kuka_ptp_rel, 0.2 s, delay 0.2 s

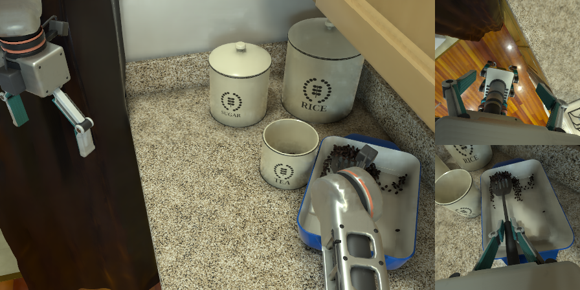R joints 99 78 -85 104 100 -69 -143, 658 -494 78, 63 11 -77, 17 -98 0, 18. L joints 135 7 -90 90 -90 115 -134, 418 -31 233, 0 0 -100, 0 -100 0, 144. Torso joints 229. Camera 39 -581 766, 64 37 -67, 50 -86 0

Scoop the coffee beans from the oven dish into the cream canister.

R: PTP_REL {A1 -0.34, A2 1.53, A3 0.18, A4 1.71, A5 -1.60, A6 1.95, A7 0.12}
R: GRIP(0.1)
